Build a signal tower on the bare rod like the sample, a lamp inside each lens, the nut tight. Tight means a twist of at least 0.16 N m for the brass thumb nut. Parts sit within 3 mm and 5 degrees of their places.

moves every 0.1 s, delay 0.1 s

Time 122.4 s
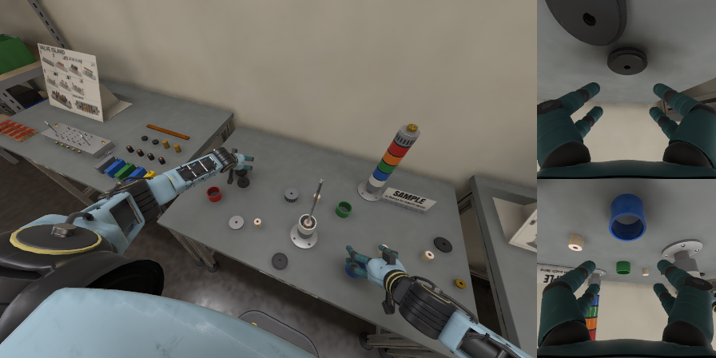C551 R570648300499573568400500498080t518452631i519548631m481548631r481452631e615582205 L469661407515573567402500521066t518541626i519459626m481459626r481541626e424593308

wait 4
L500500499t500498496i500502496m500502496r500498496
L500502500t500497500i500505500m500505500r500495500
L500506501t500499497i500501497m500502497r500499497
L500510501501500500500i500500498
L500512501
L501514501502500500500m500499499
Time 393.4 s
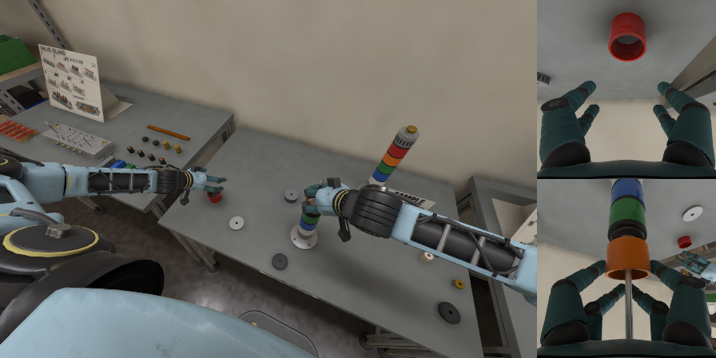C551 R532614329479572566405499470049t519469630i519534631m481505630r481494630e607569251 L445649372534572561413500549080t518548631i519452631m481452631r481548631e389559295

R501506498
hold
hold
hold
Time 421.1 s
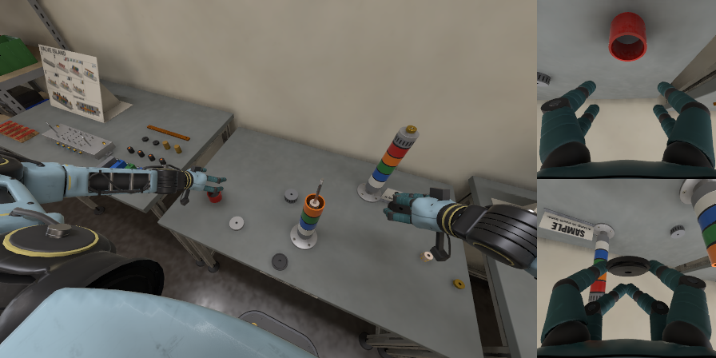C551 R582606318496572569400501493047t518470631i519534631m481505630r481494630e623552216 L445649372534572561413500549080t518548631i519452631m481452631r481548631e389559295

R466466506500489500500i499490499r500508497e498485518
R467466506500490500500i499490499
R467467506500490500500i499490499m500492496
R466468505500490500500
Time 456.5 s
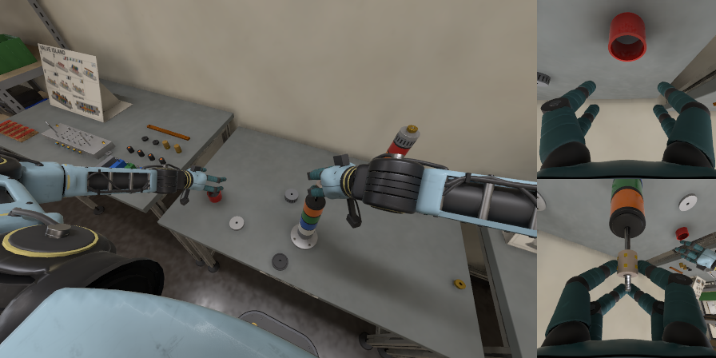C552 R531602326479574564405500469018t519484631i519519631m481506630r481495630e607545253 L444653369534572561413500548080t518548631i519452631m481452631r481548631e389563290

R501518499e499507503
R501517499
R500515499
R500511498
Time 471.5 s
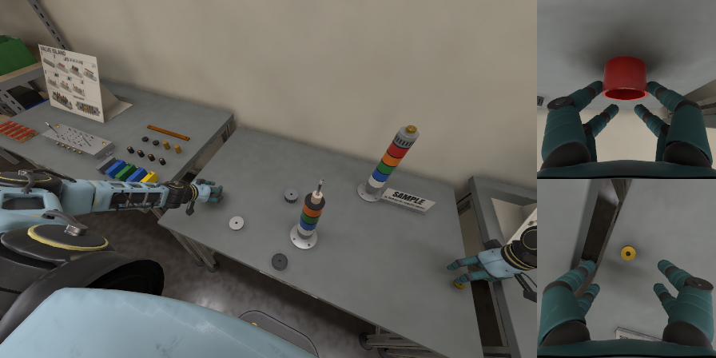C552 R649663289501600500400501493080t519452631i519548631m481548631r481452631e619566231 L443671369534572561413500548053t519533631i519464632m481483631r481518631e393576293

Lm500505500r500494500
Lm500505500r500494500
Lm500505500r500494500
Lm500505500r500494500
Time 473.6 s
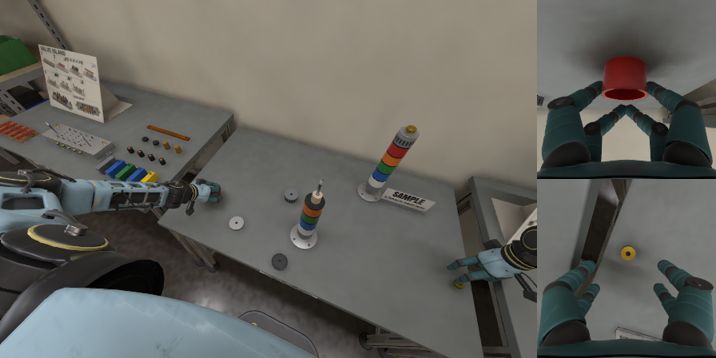C552 R649663289501600500400501493080t519452631i519548631m481548631r481452631e619566231 L442670369534572561412500548049t519531631i519465631m481494630r481505630e392575293

L501475498
L503466497500501500500
L507460494500503500500
L515458491500505500500
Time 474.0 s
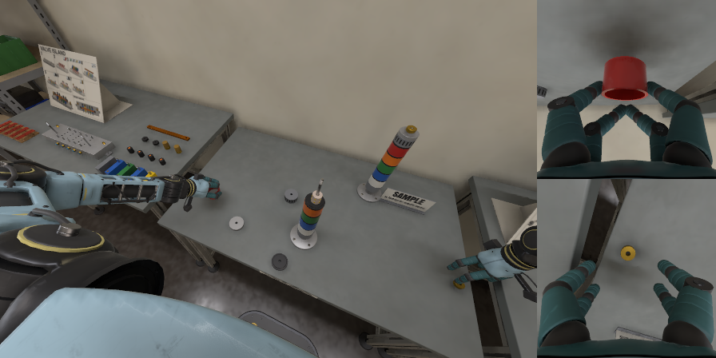C552 R649663289501600500400501493080t519452631i519548631m481548631r481452631e619566231 L443660368534572561413500549049t519531631i519465631m481494630r481505630e390567292

L522459488500507500500
L527461486500509500500
L530462485500509499500
L531463484500509499500
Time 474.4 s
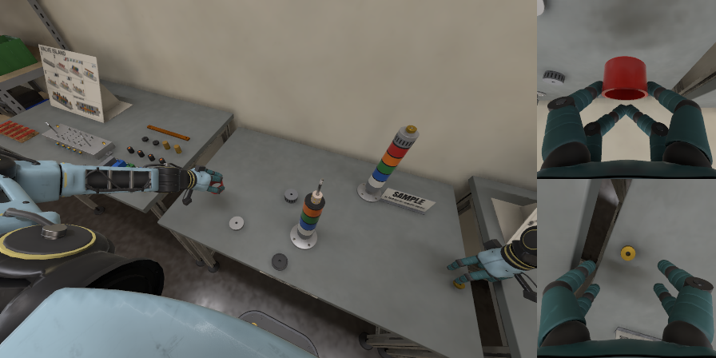C551 R650658290501600500400501494080t519452631i519548631m481548631r481452631e619562233 L453642368539572557418499557049t519531631i519465631m481494630r481505630e388556294

L531464483500509499500
L531464483500510500500
L531465484500510500500
L532464484500510499500
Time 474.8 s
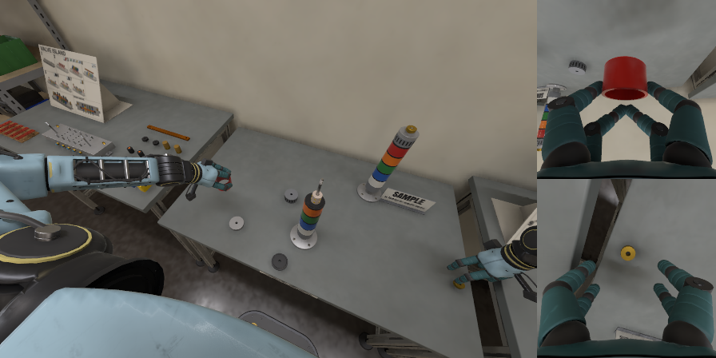C551 R650658290501600500400501494080t519452631i519548631m481548631r481452631e619562233 L462632363544572554423500564049t519531631i519465631m481494630r481505630e387553292

L532464485500509499500
L531464485500509499500
L530464485500509500500
L530464484500509500500
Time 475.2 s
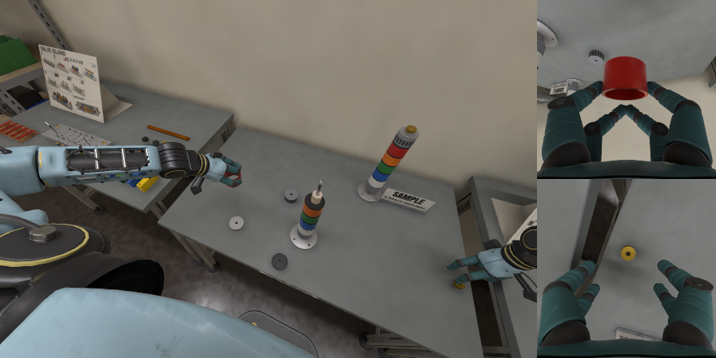C551 R650658290501600500400501494080t519452631i519548631m481548631r481452631e619562233 L474619358550572548431500572049t519531631i519465631m481494630r481505630e386551292

L531464484500509500500
L531465484500509499500
L531465485500509499500
L530465485500509499500
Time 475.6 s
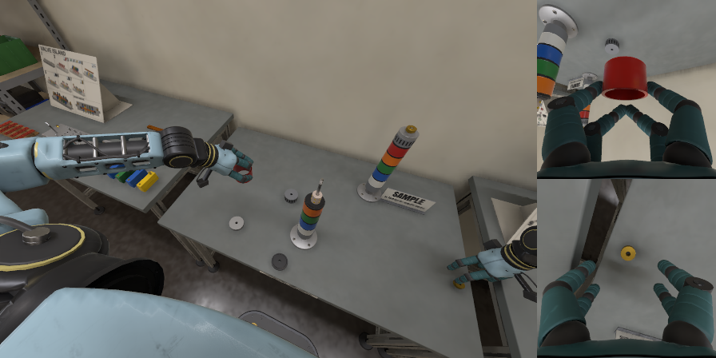C551 R650658290501600500400501494080t519452631i519548631m481548631r481452631e619562233 L484607353555572543439500579049t519531631i519465631m481494630r481505630e387552294

L530466485500509500500
L530465485500509500500
L530465485500509500500
L530464484500509500500
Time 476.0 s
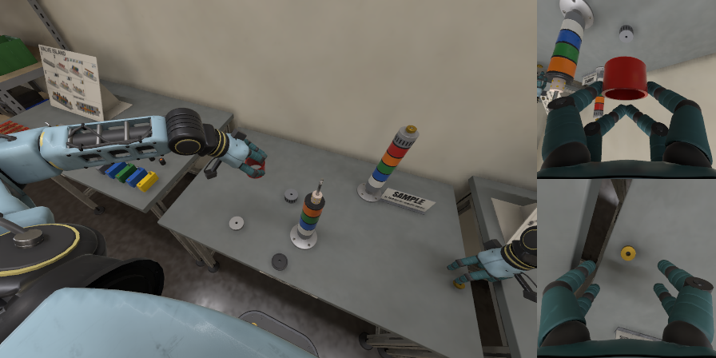C551 R650658290501600500400501494080t519452631i519548631m481548631r481452631e619562233 L494596348559572537447500585049t519531631i519465631m481494630r481505630e391554299

L530464484500509499500
L531464484500509499500
L533466484500509499500e525503527
L536471483500507500500
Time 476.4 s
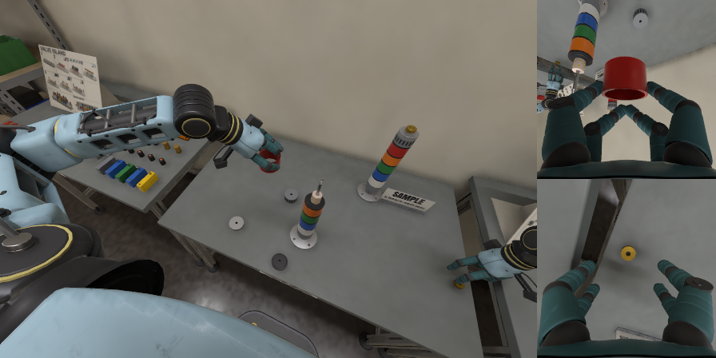C552 R649663289501600500400501493080t519452631i519548631m481548631r481452631e619566231 L504588340562572531455500589049t519531631i519465631m481494630r481505630e396560303

L539477481500505500500
L541485479
L543491478
L543495476500501499500
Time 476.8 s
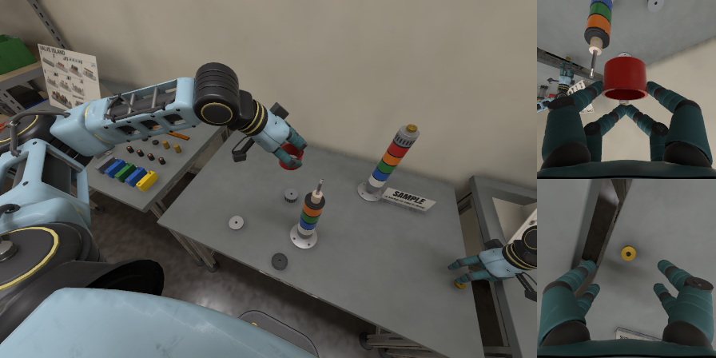C552 R649662289501600500400501493080t519452631i519548631m481548631r481452631e619565231 L517581334563572529459500591049t519531631i519465631m481494630r481505630e409561313

L542498476
L537502479
L530506484
L518509490
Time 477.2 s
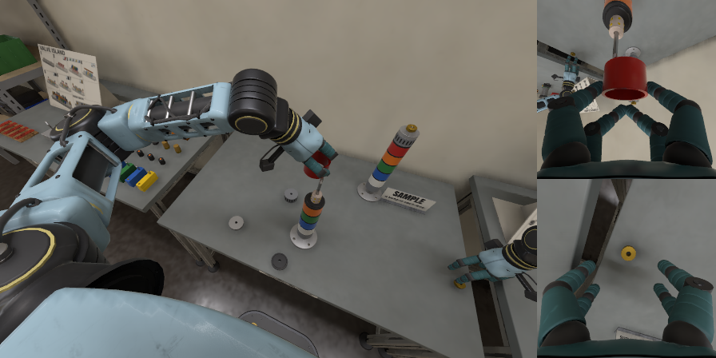C552 R649662289500600500400501493080t519452631i519548631m481548631r481452631e619565231 L531582327563572528459500591049t519531631i519465631m481494630r481505630e422563320

L507509495
L500507498
hold
hold
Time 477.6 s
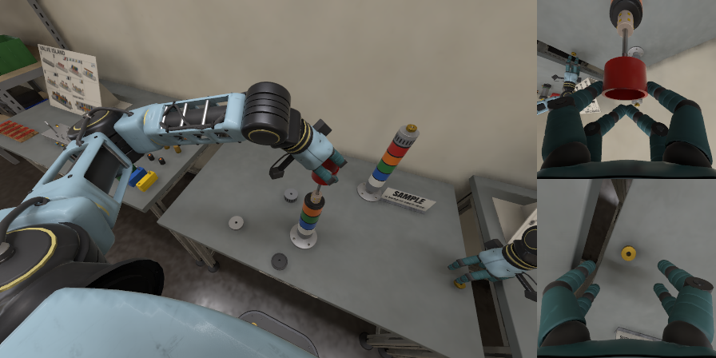C552 R649662289500600500400500493080t519452631i519548631m481548631r481452631e619565231 L533584326564572528459500591049t519531631i519465631m481494630r481505630e424564320

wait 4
L498499500
hold
L498499500
hold
hold
L499501499
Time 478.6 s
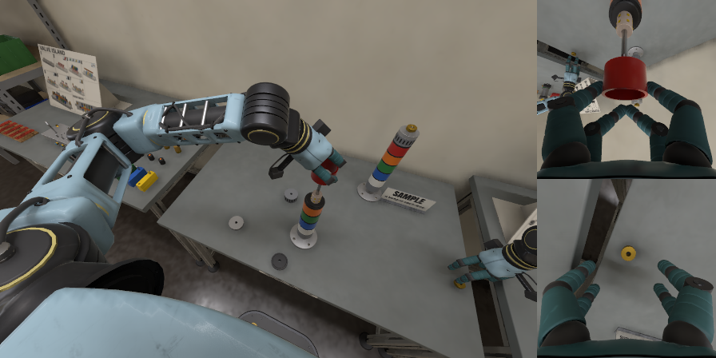C552 R649662289500600500400500493080t519452631i519548631m481548631r481452631e619565231 L533584326564572528459500591049t519531631i519465631m481494630r481505630e424564320

L499504499
L499508499
L498512499
L498517499
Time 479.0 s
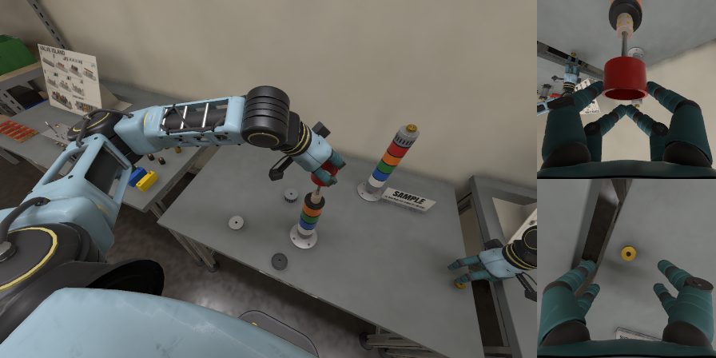C552 R649662289500600500400500493080t519452631i519548631m481548631r481452631e619565231 L533586326564572528459500591049t519531631i519465631m481494630r481505630e423565320

L498521499
L498523498
L498524498
L499524498
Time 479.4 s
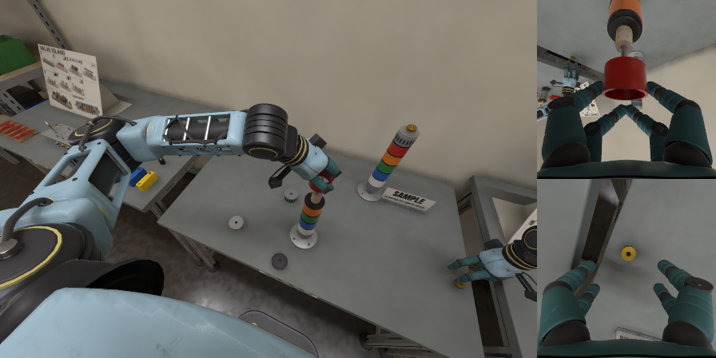C552 R649662289500600500400500493080t519452631i519548631m481548631r481452631e619565231 L532594326564572528459501591049t519531631i519465631m481494630r481505630e422569319

L499524499
L499524499
L498524499
L498522499
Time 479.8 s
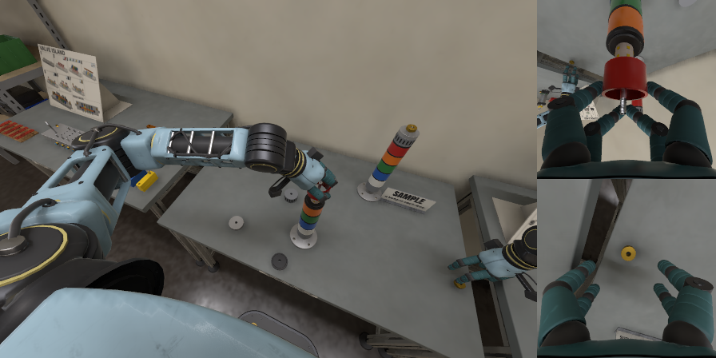C552 R649662289500600500400500493080t519452631i519548631m481548631r481452631e619565231 L533602326564572528459501591049t519531631i519465631m481494630r481505630e421572317

L498518499
L499513499
L499508498
hold
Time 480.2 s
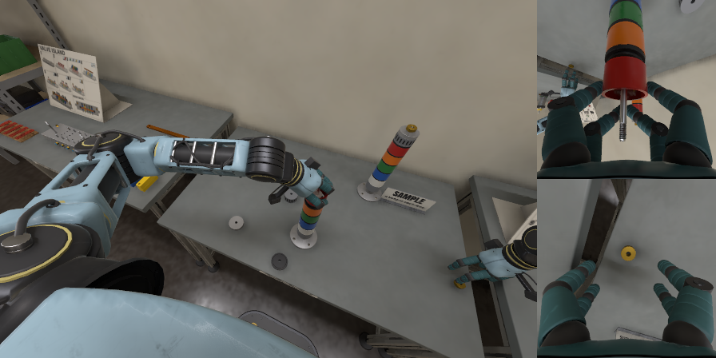C552 R649662289500600500400500493080t519452631i519548631m481548631r481452631e619565231 L532607326564572528459500591049t519531631i519465631m481494630r481505630e421574317

L499501499
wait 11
L499500499
hold
L498501499
hold
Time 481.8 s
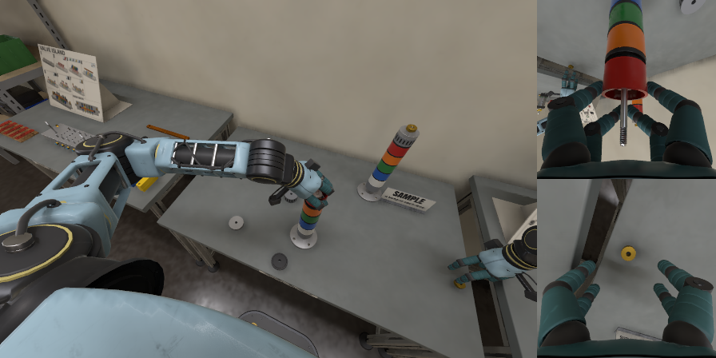C552 R649662289500600500400500493080t519452631i519548631m481548631r481452631e619565231 L533608326564572528459500591049t519531631i519465631m481494630r481505630e421575317

L498501500
L499501500
L499502500
hold
